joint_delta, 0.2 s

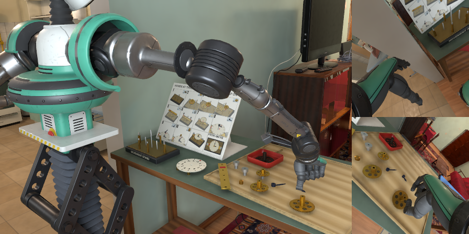R joints 30 88 -68 76 141 -23 -60, 388 -575 901, 1 1 -100, 99 17 1, 14, tips 17 26 107, 17 67 108, 7 44 74, -10 40 66, -21 39 60. L joints -57 20 37 139 45 -54 -8, 228 381 942, 0 1 -100, -100 0 0, 96, tips 15 12 123, 21 -106 124, 4 -106 125, -13 -107 122, -28 -104 102. Torso joints 396. Base. Camera -470 -890 1390, 69 66 -29, 68 -73 -5

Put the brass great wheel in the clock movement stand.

R496495499491514499484500t500500499i500499500m500500500r500500500l500500500 B500500500
